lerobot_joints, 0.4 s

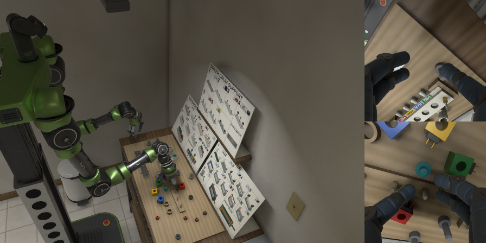R joints -14 7 93 -35 -92 -103, 517 -168 75, -2 7 -100, -39 92 7, 23, tips 0 -21 146, 12 19 147, -12 20 147. L joints -5 -8 117 -25 -77 -142, 459 234 124, 0 -1 -100, 82 57 0, 39, tips 0 29 146, 12 -27 146, -12 -27 146. Torso joints 759. Base. Camera 172 -1090 1353, 31 70 -65, 92 -38 4
{"right_j1.pos": -13.9, "right_j2.pos": 6.7, "right_j3.pos": 93.0, "right_j4.pos": -35.2, "right_j5.pos": -92.1, "right_j6.pos": -103.0, "right_grip.pos": 18, "right_thumb_x.pos": 0.0, "right_thumb_y.pos": -20.9, "right_thumb_z.pos": 145.6, "right_index_x.pos": 11.5, "right_index_y.pos": 19.0, "right_index_z.pos": 147.0, "right_middle_x.pos": -11.5, "right_middle_y.pos": 19.9, "right_middle_z.pos": 146.7, "left_j1.pos": -4.6, "left_j2.pos": -8.4, "left_j3.pos": 117.0, "left_j4.pos": -24.5, "left_j5.pos": -76.6, "left_j6.pos": -141.7, "left_grip.pos": 31, "left_thumb_x.pos": 0.0, "left_thumb_y.pos": 28.6, "left_thumb_z.pos": 145.5, "left_index_x.pos": 11.5, "left_index_y.pos": -27.2, "left_index_z.pos": 146.5, "left_middle_x.pos": -11.5, "left_middle_y.pos": -27.2, "left_middle_z.pos": 146.5, "t1.pos": 759.4, "forward.pos": 0.0, "left.pos": 0.0, "turn_left.pos": 0.0}

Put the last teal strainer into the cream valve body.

{"right_j1.pos": -13.3, "right_j2.pos": 6.1, "right_j3.pos": 91.9, "right_j4.pos": -35.6, "right_j5.pos": -91.1, "right_j6.pos": -101.9, "right_grip.pos": 18, "right_thumb_x.pos": 0.0, "right_thumb_y.pos": -21.2, "right_thumb_z.pos": 145.9, "right_index_x.pos": 11.5, "right_index_y.pos": 18.9, "right_index_z.pos": 147.1, "right_middle_x.pos": -11.5, "right_middle_y.pos": 20.1, "right_middle_z.pos": 146.9, "left_j1.pos": -4.6, "left_j2.pos": -8.4, "left_j3.pos": 116.9, "left_j4.pos": -24.6, "left_j5.pos": -76.6, "left_j6.pos": -141.7, "left_grip.pos": 31, "left_thumb_x.pos": 0.0, "left_thumb_y.pos": 29.0, "left_thumb_z.pos": 146.0, "left_index_x.pos": 11.5, "left_index_y.pos": -27.6, "left_index_z.pos": 146.5, "left_middle_x.pos": -11.5, "left_middle_y.pos": -27.6, "left_middle_z.pos": 146.5, "t1.pos": 759.4, "forward.pos": 0.1, "left.pos": 0.1, "turn_left.pos": 0.0}
